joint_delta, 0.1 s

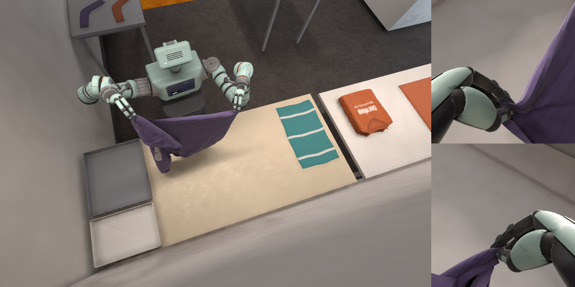R joints 150 89 -87 89 -110 39 -152, 495 -253 782, 89 31 -35, 33 11 94, 0, tips 10 43 100, 19 46 105, 3 44 103. L joints 90 27 14 103 76 -112 44, 537 148 621, 70 -41 -58, -50 30 -82, 0, tips 12 -39 101, 19 -48 105, 3 -47 105. Torso joints 230. Base. Camera 911 -134 1430, -30 16 -94, 39 92 3

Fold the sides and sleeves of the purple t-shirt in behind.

R501501500500500501500500t506522487i496479488m501491495 L498499501502499505495500t505476486i498521489m501511494
